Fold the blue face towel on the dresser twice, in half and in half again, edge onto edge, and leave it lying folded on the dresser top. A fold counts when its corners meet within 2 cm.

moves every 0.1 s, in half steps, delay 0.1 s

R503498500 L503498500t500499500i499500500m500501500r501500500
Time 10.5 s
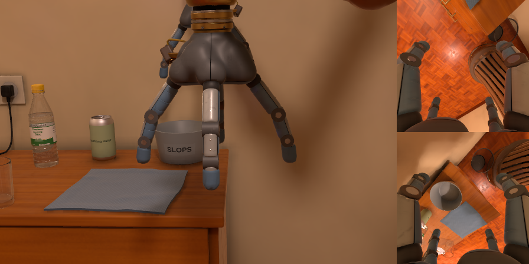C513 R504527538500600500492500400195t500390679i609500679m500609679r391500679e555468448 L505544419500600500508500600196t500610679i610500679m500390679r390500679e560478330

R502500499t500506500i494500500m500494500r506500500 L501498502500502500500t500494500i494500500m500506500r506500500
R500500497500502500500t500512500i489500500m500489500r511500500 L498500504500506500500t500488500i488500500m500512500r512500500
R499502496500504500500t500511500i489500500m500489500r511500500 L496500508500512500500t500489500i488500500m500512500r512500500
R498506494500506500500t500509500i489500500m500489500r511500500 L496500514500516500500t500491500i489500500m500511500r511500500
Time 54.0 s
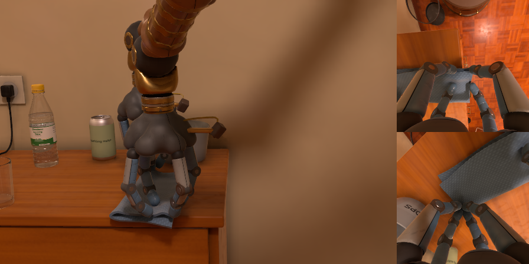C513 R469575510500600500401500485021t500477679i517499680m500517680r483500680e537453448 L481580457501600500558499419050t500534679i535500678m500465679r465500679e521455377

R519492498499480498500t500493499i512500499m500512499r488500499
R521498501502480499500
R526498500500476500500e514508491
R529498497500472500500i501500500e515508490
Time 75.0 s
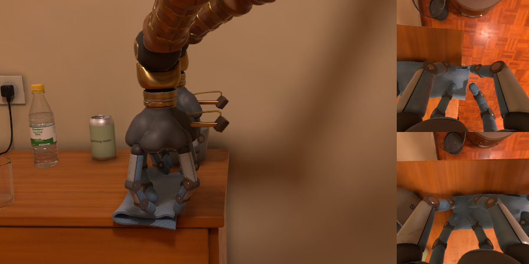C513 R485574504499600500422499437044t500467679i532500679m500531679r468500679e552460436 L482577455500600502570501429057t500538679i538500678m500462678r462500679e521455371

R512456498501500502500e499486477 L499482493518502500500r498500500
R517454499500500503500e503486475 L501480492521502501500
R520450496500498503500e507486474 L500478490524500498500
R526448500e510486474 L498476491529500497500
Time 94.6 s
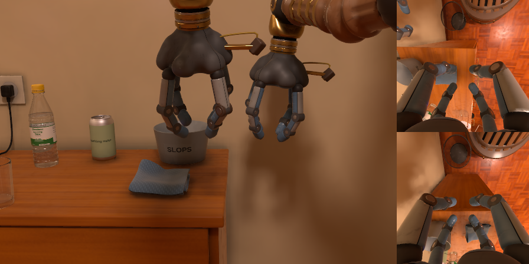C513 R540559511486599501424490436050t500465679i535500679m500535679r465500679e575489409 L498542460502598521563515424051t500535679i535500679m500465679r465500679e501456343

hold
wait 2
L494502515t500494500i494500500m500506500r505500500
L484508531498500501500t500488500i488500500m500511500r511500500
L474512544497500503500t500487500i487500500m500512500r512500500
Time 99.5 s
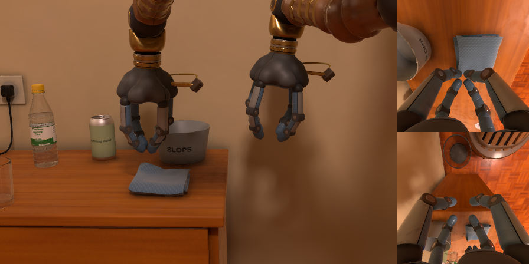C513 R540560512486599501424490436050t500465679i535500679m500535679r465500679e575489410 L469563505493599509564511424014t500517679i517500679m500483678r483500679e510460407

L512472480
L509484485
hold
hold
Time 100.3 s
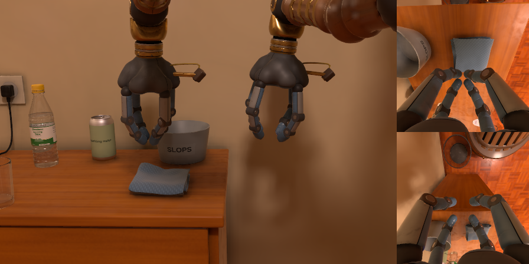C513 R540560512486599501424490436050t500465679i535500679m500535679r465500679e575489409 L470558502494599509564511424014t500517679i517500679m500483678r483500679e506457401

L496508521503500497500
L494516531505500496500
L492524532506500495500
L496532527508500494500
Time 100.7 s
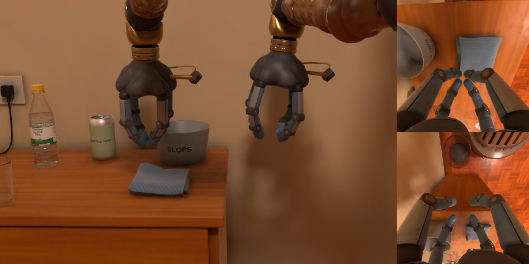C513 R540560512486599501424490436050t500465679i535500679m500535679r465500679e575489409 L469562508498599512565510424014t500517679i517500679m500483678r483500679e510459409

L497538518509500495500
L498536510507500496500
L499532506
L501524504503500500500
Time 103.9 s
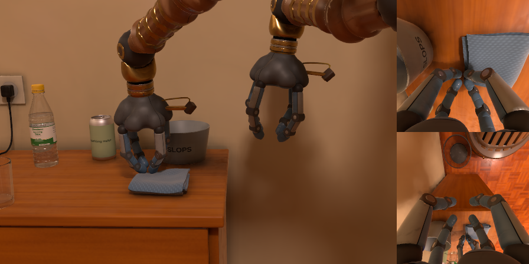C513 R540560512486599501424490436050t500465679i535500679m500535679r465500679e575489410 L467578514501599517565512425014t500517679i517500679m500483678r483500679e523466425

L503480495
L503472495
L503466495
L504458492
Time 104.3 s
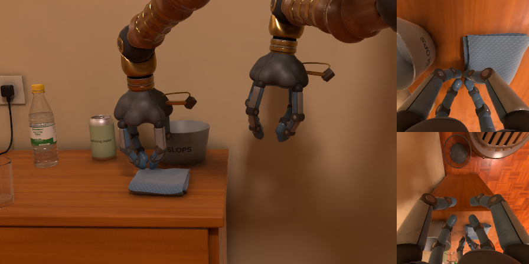C513 R540560512486599501424490436050t500465679i535500679m500535679r465500679e575489410 L467575513501599517565512425014t500517679i517500679m500483678r483500679e520466421

L504452489t500503500i502500500m500497501r498500500
L504450486t500508500i508500500m500491501r492500500
L510450481t500513500i513500500m500486501r487500500e470482460
L516444472t500516500i517500500m500483500r483500500e466480445
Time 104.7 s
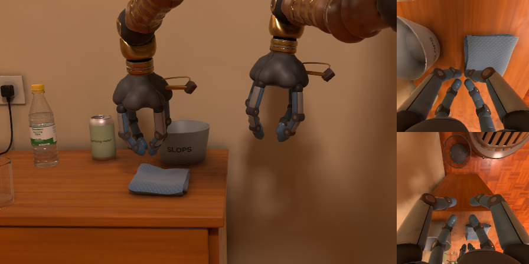C513 R540560512486599501424490436050t500465679i535500679m500535679r465500679e575489410 L468564511501599517565512425023t500522679i521500679m500479679r479500679e511462409

L520438461t500516500i517500500m500484500r483500500e464480431
L527440444e466486417
L537446431t500505500e470490406
L545456419e476494398
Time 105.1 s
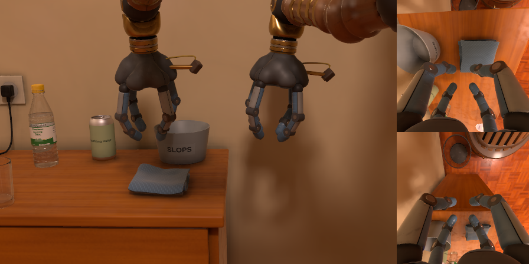C513 R540560512486599501424490436050t500465679i535500679m500535679r465500679e575489410 L472553503500599517565513425056t500538679i537500679m500463679r463500679e505459395

L550466413m500499500e483500397
L553474413e491504404
L551480417e498504409
L547486425e502504421
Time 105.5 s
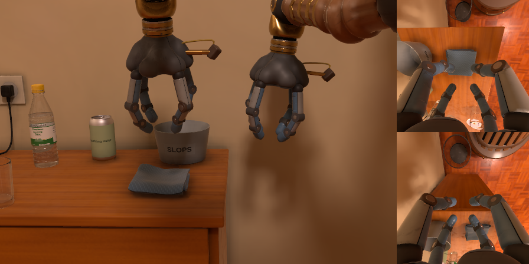C513 R540559511486599501424490436050t500465679i535500679m500535679r465500679e575489410 L483544483500598518565514425060t500540679i540500679m500461679r460500679e500459367

L544490433e504504432
L538494446e505502447
L530494458
L518498478
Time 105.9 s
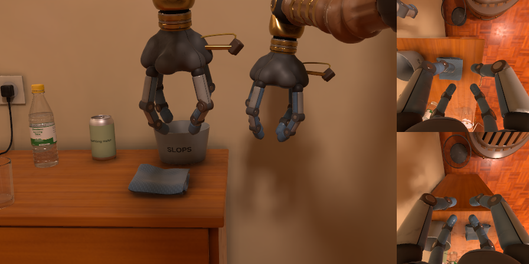C513 R540559511486599501424490436050t500465679i535500679m500535679r465500679e575489410 L490543470500598518565513425060t500540679i540500679m500461679r460500679e501459355

L508500494
hold
hold
hold
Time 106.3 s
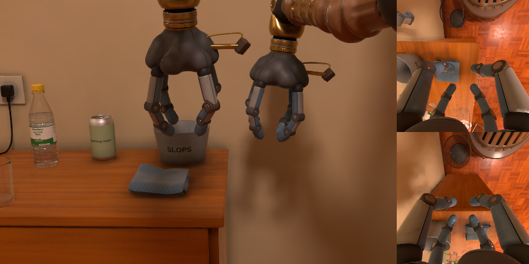C513 R540559511486599501424490436050t500465679i535500679m500535679r465500679e575489410 L493542467501599517565512425060t500540679i540500679m500461679r460500679e501459352

hold
L501498502
L501500502
L501500502
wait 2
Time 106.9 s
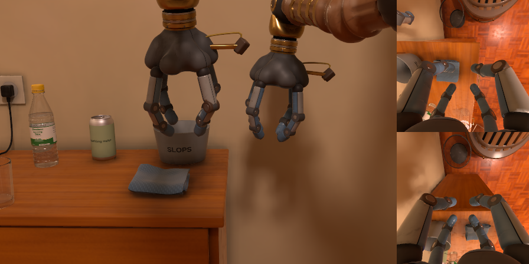C513 R540559511486599501424490436050t500465679i535500679m500535679r465500679e575489409 L492543467501599517565512425060t500540679i540500679m500461679r460500679e501459353

hold
hold
hold
hold
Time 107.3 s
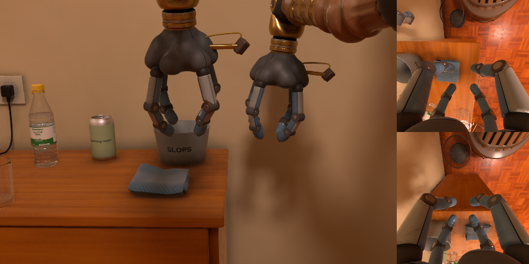C513 R540559511486599501424490436050t500465679i535500679m500535679r465500679e575489409 L492543467501599517565512425060t500540679i540500679m500461679r460500679e501459353

hold
hold
hold
hold
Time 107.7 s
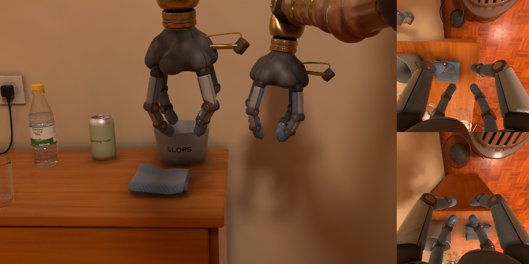C513 R540559511486599501424490436050t500465679i535500679m500535679r465500679e575489410 L492543467501599517565512425060t500540679i540500679m500461679r460500679e501459353

done
